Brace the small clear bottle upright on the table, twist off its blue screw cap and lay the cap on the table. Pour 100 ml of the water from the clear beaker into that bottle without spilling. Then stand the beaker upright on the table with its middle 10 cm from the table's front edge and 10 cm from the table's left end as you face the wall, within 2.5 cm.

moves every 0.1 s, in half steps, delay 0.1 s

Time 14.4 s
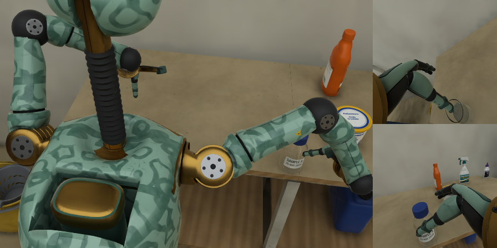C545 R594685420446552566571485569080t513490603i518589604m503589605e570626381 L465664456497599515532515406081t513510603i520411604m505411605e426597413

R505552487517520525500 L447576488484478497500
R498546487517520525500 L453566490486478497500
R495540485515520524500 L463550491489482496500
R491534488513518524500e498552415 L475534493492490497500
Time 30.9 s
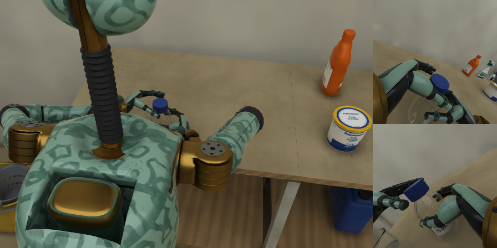C545 R486706465409517539539500592061t514504605i519577605m504578605e543657412 L484692465595531494494500400081t513509604i520415605m506413605e395665420

Li500505500m500504500
Lt500497500i500504500m500504500
Lt500496500i500505500m500505500
Lt500496500i500505500m500505500
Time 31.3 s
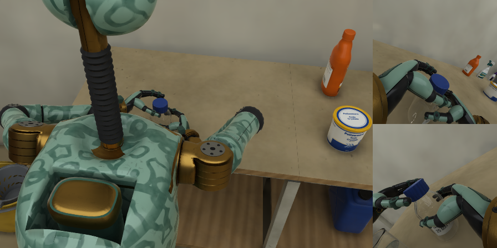C545 R486706465409517539539500592061t514504605i519577605m504578605e543657412 L484692465595531494494500400071t513503605i520421605m506418605e395665420

Lt500496500i500505500m500505500
Lt500496500i500505500m500505500
Lt500496500i500505500m500505500
Rt501552482m501480497 Lt500496500i500505500m500505500
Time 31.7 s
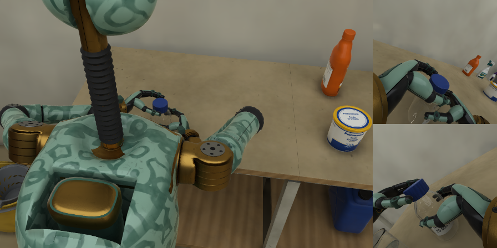C545 R486706465409517539539500592061t514504605i519577605m504578605e543657412 L484692465595531494494500400060t513498605i520427605m506424605e395665420

Lt500497500i500505500m500505500
Lt500496500i500505500m500505500
Lt500496500i500505500m500505500
Li500502500m500505500
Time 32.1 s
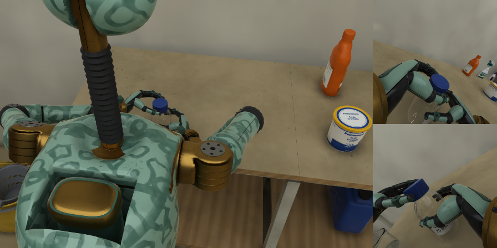C545 R486706465409517539539501592061t514504605i520577605m506578605e543657412 L484692465595531494494500400050t513494605i520433605m506430605e395665420

Lt500496500i500499500m500505500
Lt500496500i500499500m500505500
Lt500496500m500500499
Lt500501500
Lt501481497i499510499m499511497
Lt503463489i498520496m499520494
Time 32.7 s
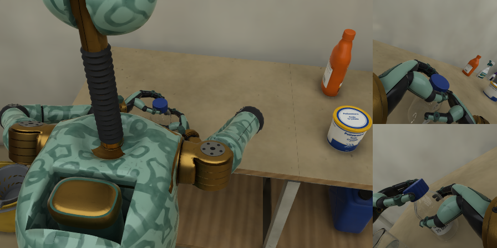C545 R486706465409517539539501592061t514504605i520577605m506578605e544657412 L484692465595531494494500400045t513490605i520432605m506432605e395665420

Lt505453479i498526493m499526491
L499500497500496500500i498524493
L499500497500490500500t505453478i498526492m499527490
L499500497500484500500
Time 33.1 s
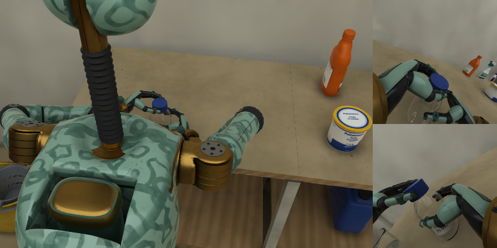C545 R486706465409517539539501592061t514504605i520577605m506578605e543657412 L484692465595531496496500400038t513486604i520435605m505434605e395665420

L497500497500480500500
L498500495500478500500
L499500496499476502500
Rt503552482i497466494 L499500497500472500500m499528488
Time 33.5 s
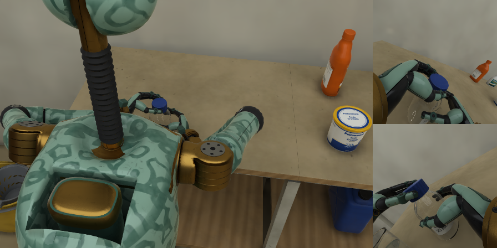C545 R485706464409517538538501592061t513504605i520577605m506578605e543657412 L484692465595531510510500401038t512485604i520435605m505434606e395666420

L499502497500470500500
L499502497500468500500
L501502496502468501500
L501502496502466501500
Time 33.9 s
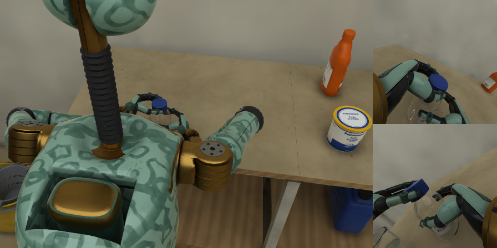C545 R485706464409517537537501593061t513504605i520577605m506578605e543657412 L484692465591531527529500404038t510485604i521435606m505434606e399668420

L499502497500464500500
L499504497500462500500t510456479i496527491m500530486e546536497
L501504498502460501500
L501502498502460501500
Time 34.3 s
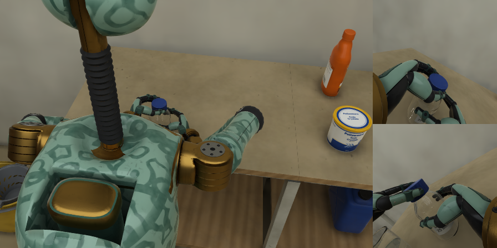C545 R485706464408517536537500593061t513504605i520577605m506578605e543657412 L485692465583531547549499413038t511485604i520435606m508434606e405674420

L501500496502462501500
Rt505552482i497466494m498479497 L502500494502462501500
L502500494502464501500t507453478m495527488
L502498494500474500500i498524493
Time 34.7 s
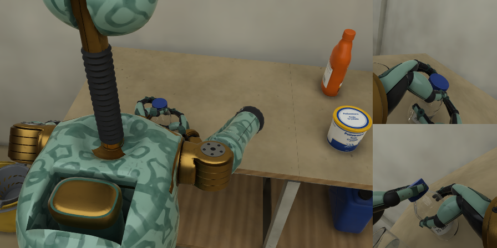C545 R486706464409517538538500592061t514503605i520577605m505578605e544657412 L485692465567532567571500429038t514487604i519437605m509436605e417679420

hold
L498498495501498498500
hold
Lt506454479i498523493
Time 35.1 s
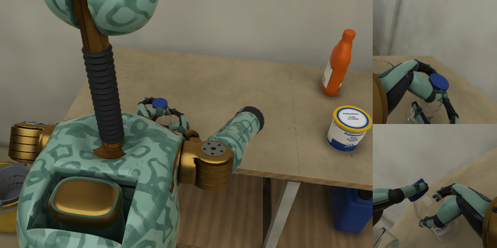C545 R486706464409517538539500592061t515503605i519577605m505578605e543658412 L485692465561532573576500436038t514486604i520437605m509436606e422681419

Lt503476494i499512498m497513496
Lt500501500i499500500m500500501
Lt500502500i500498500m500499500
Lt500502500i500497500m501498500
Lt501502499i500497500m501497499
Lt500508499i500492500m500492499
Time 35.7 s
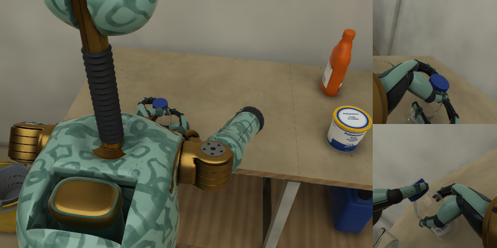C545 R486706464409517539539500592061t515503605i519577605m505578605e544658412 L485692465561531573576500436044t513490604i520433605m509432606e422681419

Lt500514499i500482499m499484498
Lt499513500i500486500m499486499
Li500492500m497493500
Lt499503500
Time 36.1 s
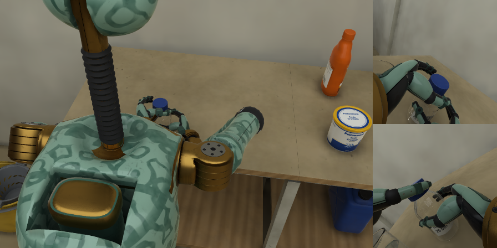C545 R486706464409517539539500592061t515503605i519577605m505578605e543658412 L485692465561531573576500435072t513502604i520418605m508418605e422681419

Li500501500
Lt500499501
L499500497496500505500
L499500497490500509500
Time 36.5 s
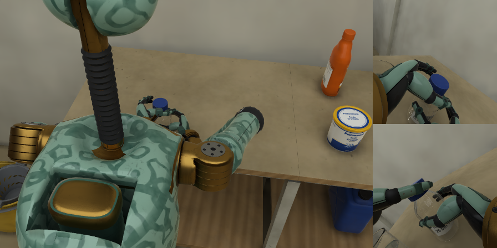C545 R486706464409517539539500592061t515503605i519577605m505578605e543658412 L485692465561532572576500435073t513504604i520418605m506418605e422681419

L500498500482500515500
L500496500476500519500
L500494500473500522500e518488510
L499496502473500522500
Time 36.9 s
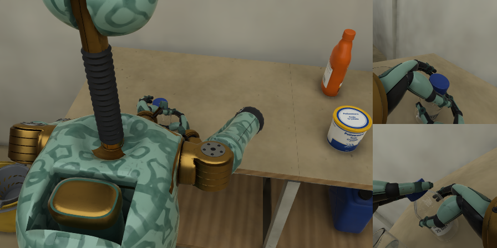C545 R486706464409517539539500592061t515503605i519577605m505578605e543658412 L485692465556549566576500435072t513503605i520418605m505418605e424679421

L501498503473500522500
L502496501474500525500
L500496500474500525500
L500498500473500522500
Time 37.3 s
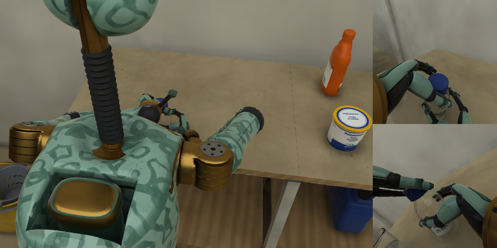C545 R486706464409517539539500592061t515503605i519577605m505578605e543658412 L485692465545571554576501435072t513503605i520418605m505418605e429675424

L501498503473500522500
Rt502552482m500480498 L501498503473500522500
L502498501473500522500e527450520
L502498501473500522500e524440521
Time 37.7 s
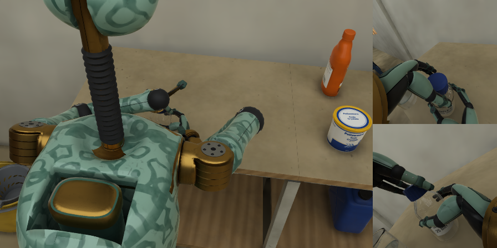C545 R486706464409517539539500592061t515503605i519577605m505578605e543658412 L485692465531588537576500435072t513503605i520418605m505418605e436669426

L499496502473500522500
L499498502473500522500e533462503
L499500502473500522500
L501498503473500522500e540456495
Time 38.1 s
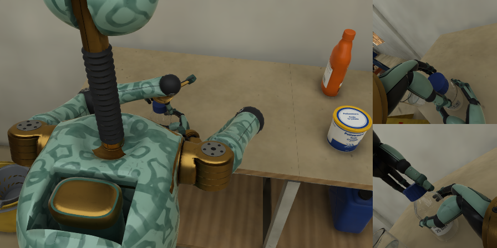C545 R486706464409517539539500592061t515503605i519577605m505578606e543658412 L485692465514597517576500436072t513503605i520418605m505418605e442659429

L500498500476500519500
L498498499482500515500e537470490
L498500499488502509500
L498500499497502503500e510484497
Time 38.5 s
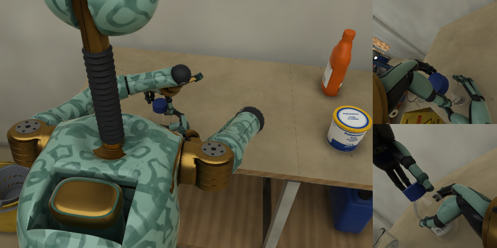C545 R486706464409517539539500592061t514503605i519577605m505578606e543658412 L485692465501600501576500435072t513503605i520418605m505418605e451651427

L496500499500516500500e490486509
L496498499500538500500e462480518
L496498499500562500500e440470526
L496500499500582500500
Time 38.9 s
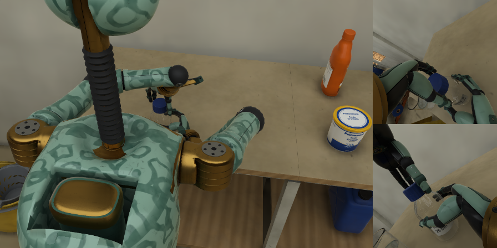C545 R486706464409517539539500592061t514503605i519577605m505578606e543658412 L486692466500600500561500421072t513503605i520418605m505418605e448647429

L495502496498592499500
L497500497498596499500
L499500497498596499500
L499500497500594500500
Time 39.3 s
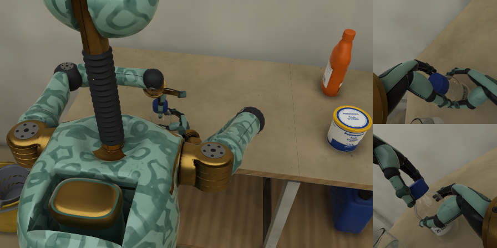C545 R486706464409517539539500592061t514504605i519577605m505578606e544658412 L485692465499600500495500400072t513503605i520418605m505418605e430643434

L498498499501594498500e434508496
L496500499498594499500
L498500499498584499500
L500498500501568498500
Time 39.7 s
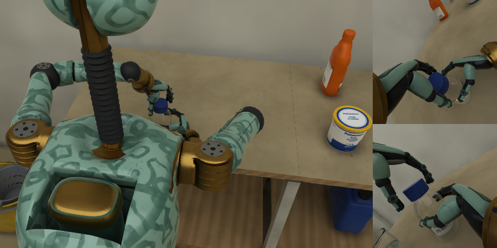C545 R486706464409517539539500592061t514504605i519577605m505578606e544658412 L485692465499600499437499422072t513503605i520418605m505418605e416643434

L500498500501544498500
L498500499501520498500
hold
hold
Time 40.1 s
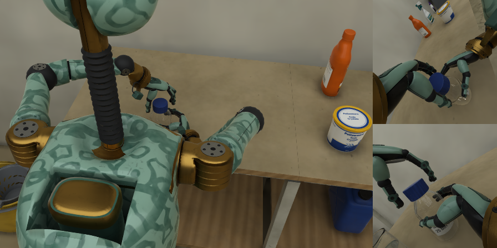C545 R486706464409517539539500592061t514504605i519577605m505578606e544658412 L485692466500600500414500449072t513503605i520418605m505418605e414643433

hold
hold
L499500496
hold
L499502496
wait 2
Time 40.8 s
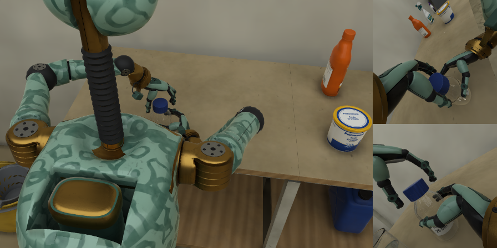C545 R486706464409517539539500592061t514504605i519577605m505578606e544658412 L485692465500600500414500449072t513503605i520418605m505418605e414643433

Li500501500m500501500
Lt500492500i500509500m500509500
L499500497499498502500t500489500i500512500m500512500
Li500512500m500512500
L499500497502498501500t500491500i500511500m500511500
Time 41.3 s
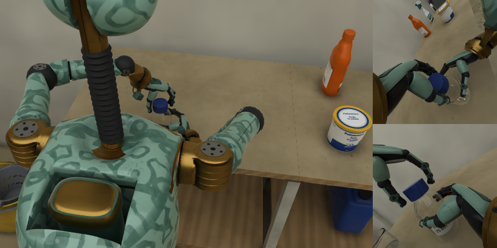C545 R486706464409517539539500592061t514504605i519577605m505578606e544658412 L485692465499600499414499448055t513495605i520428605m505427605e414643433

L499500497503496499500t500491500i500505500m500505500
L498500499500492500500t500497500i500501500
L497500497500472500500t501490498i500506499m500506498e504504499
L499500497500446500500t502471493i499516497m499515495
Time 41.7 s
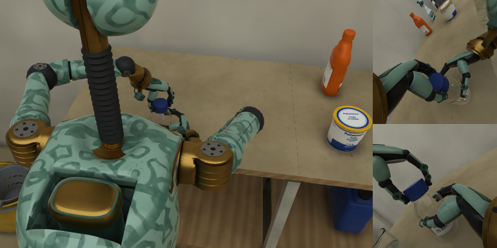C545 R486706465409517539539500592061t514504605i519577605m505578606e544658412 L485692465499600500418499443043t513489605i520433605m505433606e414643433

L499500497500422500500t505456482i498524493m499523491
L499498497500406500500e549498506
L501498498500398500500t506459483i497525493m500524492
L501498498500396500500t505465488i497521495m500520494
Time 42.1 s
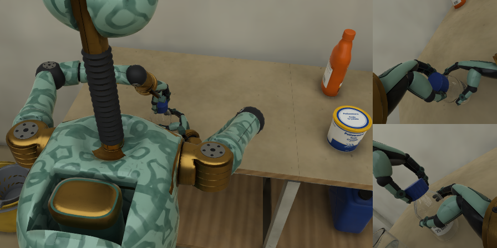C545 R486706464409517539539500592061t514504605i519577605m505578606e544658412 L485692465499600499466499406038t511486604i521436605m505436605e420642434

L499498497502398501500t505472492i498517497m499516496
Re496502501 L499498497502398501500t504479495i498512498m499512497e589514487
L499498496500396500500t504486498i498509499m499509498
L499500496500400500500t504489499i498507499m500507499e597504466
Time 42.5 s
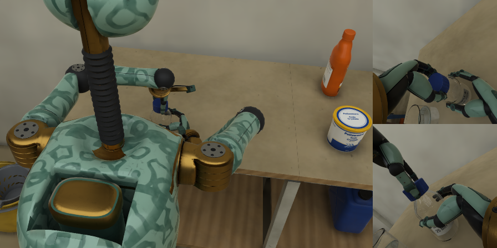C545 R486706465409517539539500592061t514504605i519577605m505578606e544658412 L485692466499600500542500409039t512488604i521437605m505437605e438643433

L499500496501416498500t504492499i499505499m500505499
L499500496501434498500t503493499i499504499m500504499
L498500495500462500500t503494499m500503499
Lt503492499m500504499
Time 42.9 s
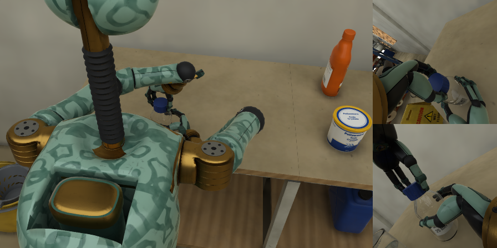C545 R486706465409517539539500592061t515504605i519577605m505578606e544657412 L485692465499600500585501447041t512489604i520436605m505436606e456644425

Lt503487498i499508499m500507498
L495500496499500497500t503478496i499512498m500512497
Lt504472494i499516497m500515496
Lt504473494i498515497m500514496
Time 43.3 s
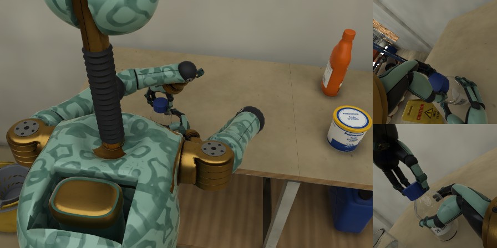C545 R486706465409517539539500592061t514504605i519577605m505578606e544657412 L485692465499600500586501449039t512488604i520436605m505436605e458644424

Lt503481497i499511498m500510497
Lt501494499i499503499m500503499
L497500497499502497500t500501500i500499500m500499500
Lt500502500i500498500m500498500
L497500497498508499500t500503500i500497500m500497500
L498500495498530499500t500504500i500496500m500496500
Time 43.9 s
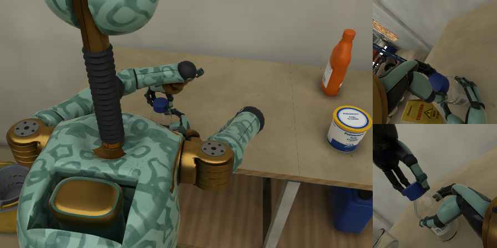C545 R486706465409517539539500592061t514504605i519577605m505578606e543657412 L485692465499600501586501449043t512490604i520434605m505434606e457644424

L498502495498554499500t500511500i500487500m500486500
L494502498498578499500t501509500i500488500m501485499
L494500498498596499500i500492500m501490499
L497500497498604499500m500498500
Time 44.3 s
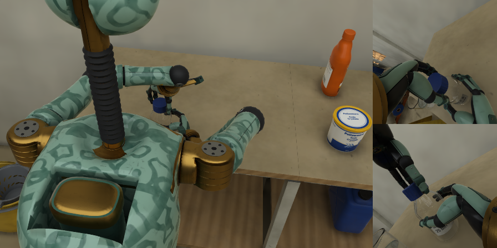C545 R486706465409517539539500592061t514504605i519577605m505578606e543658412 L485692465499600500560500420062t512498605i520423606m505423606e446642430

L498500495498606499500m500502500
L498500495498604499500
L499500497498604499500e419508501
L499500497498604499500
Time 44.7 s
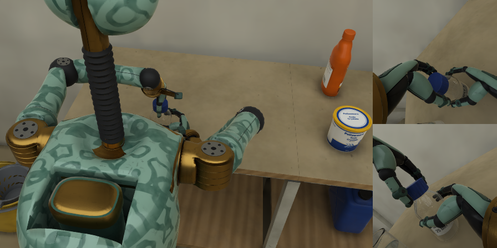C545 R486706465409517539539500592061t514504605i519577605m505578606e543658412 L485692465499600500484500401067t513500604i520421606m505421605e426639434

L497500497501602498500
L498500499501586498500
L497498501501566498500
L500498500501538498500
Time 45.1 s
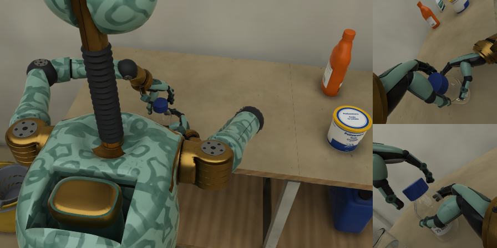C545 R486706465409517539539500592061t514504605i519577605m505578606e543657412 L485692465499600500422499438067t513500604i520421606m505421605e415640433

L499500497
hold
hold
Lt500495500i500503500m500504500
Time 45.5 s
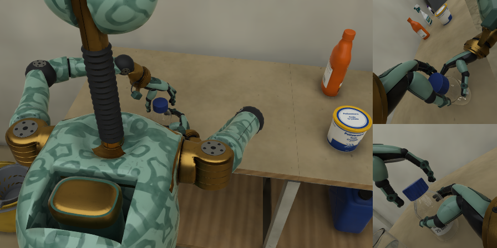C545 R486706465409517539539500592061t514504605i519577605m505578606e543657412 L485692465500600500412500452067t513500604i520421606m505421605e414641433

Lt500487500i500511500m500512500
L499500497500498500500m500512500
Lt500489500i500511500m500511500
L499500497500496500500t500496500i500504500m500505500
L499500497500492500500t500501500m500501500
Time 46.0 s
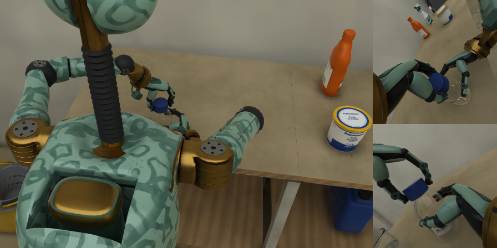C545 R486706465409517539539500592061t514504605i519577605m505578606e543657412 L485692465500600500413500451044t513489604i520432606m505433605e414641433

L499500497500472500500t501483497i499507499m500508498e506504502
L497500497499446502500t503464489i498517496m499517494
L498500495499420502500t506452479i498524493m499523491
Rt502552482m498480497 L499500497500404500500t506457482i498522494m499521492
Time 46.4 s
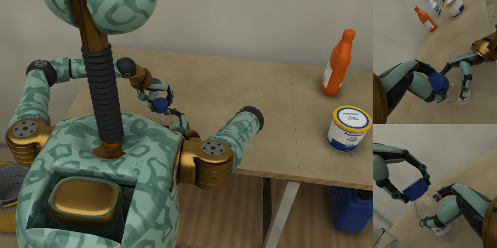C545 R486706465409517539539500592061t514504605i519577605m505578606e543657412 L485692465499600500426499433039t512487604i520435605m505435605e415640433

L501500498501396498500t506460484m500522493e566498504
L501500498500394500500t505467489i497518496m500518495
L501500498500394500500t505474493i498514497m500514496e587512494
L500500500502396501500t504481496i498510498m500510497
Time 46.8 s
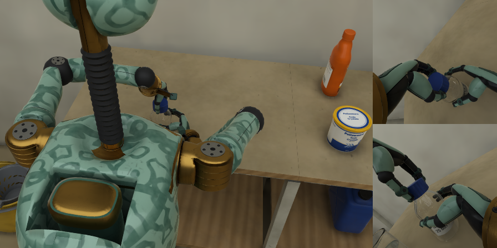C545 R486706464409517539539500592061t514504605i519577605m504578606e544658412 L485692465500600499493499400038t511486604i521435605m505435605e428638434

L499500497502396501500t504487498i499507499m500508498
L499500497500398500500t504489499i499505500m500506499
L499500497500412500500t504492499i499504499m500504499
L498500495500432500500t504493500i499503500m500503500
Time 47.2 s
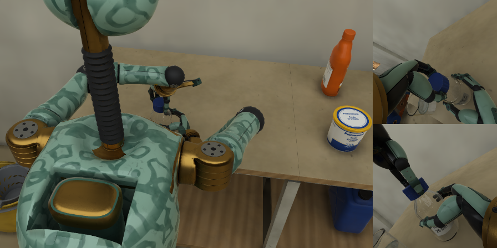C545 R486706465409517539539500592061t514504605i518577605m504578606e544658412 L485691465500600500565500424040t512488604i520435605m505435605e448641430

L498502495500462500500t504489499i499505499m500505499
Lt503482497i499508499m500509498
Lt504474493i499513497m500513496
Lt504472493i499515497m499514496
